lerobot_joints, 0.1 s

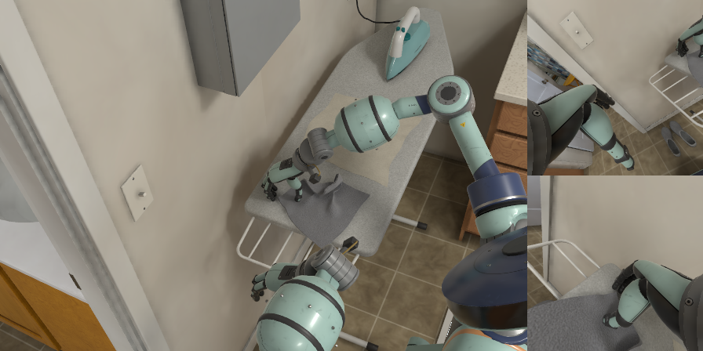R joints -53 132 37 96 95 -33 29, 618 -307 895, -4 -1 -100, 97 25 -4, 51, tips 15 14 124, 21 79 125, 4 79 125, -13 80 121. L joints 123 32 -90 126 -95 90 -85, 426 52 1062, 0 0 -100, -100 0 0, 96, tips 15 12 123, 21 -106 124, 4 -106 125, -13 -107 122. Torso joints 301. Camera 117 577 2097, 36 -57 -74, -89 -45 -8
{"right_j1.pos": -53.3, "right_j2.pos": 131.6, "right_j3.pos": 37.4, "right_j4.pos": 95.7, "right_j5.pos": 94.9, "right_j6.pos": -33.2, "right_j7.pos": 28.7, "right_grip.pos": 53, "right_thumb_x.pos": 14.5, "right_thumb_y.pos": 13.6, "right_thumb_z.pos": 124.4, "right_index_x.pos": 21.1, "right_index_y.pos": 79.1, "right_index_z.pos": 125.1, "right_middle_x.pos": 4.3, "right_middle_y.pos": 79.0, "right_middle_z.pos": 125.3, "right_ring_x.pos": -12.8, "right_ring_y.pos": 79.5, "right_ring_z.pos": 121.4, "left_j1.pos": 122.7, "left_j2.pos": 31.5, "left_j3.pos": -90.0, "left_j4.pos": 126.1, "left_j5.pos": -95.0, "left_j6.pos": 90.5, "left_j7.pos": -85.5, "left_grip.pos": 100, "left_thumb_x.pos": 15.0, "left_thumb_y.pos": 12.0, "left_thumb_z.pos": 123.1, "left_index_x.pos": 21.1, "left_index_y.pos": -105.6, "left_index_z.pos": 124.2, "left_middle_x.pos": 4.0, "left_middle_y.pos": -106.2, "left_middle_z.pos": 125.3, "left_ring_x.pos": -12.6, "left_ring_y.pos": -106.9, "left_ring_z.pos": 121.5, "t1.pos": 301.3}

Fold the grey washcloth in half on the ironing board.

{"right_j1.pos": -53.7, "right_j2.pos": 131.7, "right_j3.pos": 37.2, "right_j4.pos": 95.7, "right_j5.pos": 94.8, "right_j6.pos": -33.0, "right_j7.pos": 28.8, "right_grip.pos": 52, "right_thumb_x.pos": 15.5, "right_thumb_y.pos": 14.6, "right_thumb_z.pos": 124.4, "right_index_x.pos": 21.1, "right_index_y.pos": 79.3, "right_index_z.pos": 125.1, "right_middle_x.pos": 4.2, "right_middle_y.pos": 79.9, "right_middle_z.pos": 125.8, "right_ring_x.pos": -12.8, "right_ring_y.pos": 79.2, "right_ring_z.pos": 121.7, "left_j1.pos": 122.6, "left_j2.pos": 31.5, "left_j3.pos": -90.0, "left_j4.pos": 126.0, "left_j5.pos": -95.1, "left_j6.pos": 90.4, "left_j7.pos": -85.6, "left_grip.pos": 100, "left_thumb_x.pos": 15.0, "left_thumb_y.pos": 12.0, "left_thumb_z.pos": 123.1, "left_index_x.pos": 21.1, "left_index_y.pos": -105.6, "left_index_z.pos": 124.2, "left_middle_x.pos": 4.0, "left_middle_y.pos": -106.2, "left_middle_z.pos": 125.3, "left_ring_x.pos": -12.6, "left_ring_y.pos": -106.9, "left_ring_z.pos": 121.5, "t1.pos": 301.1}
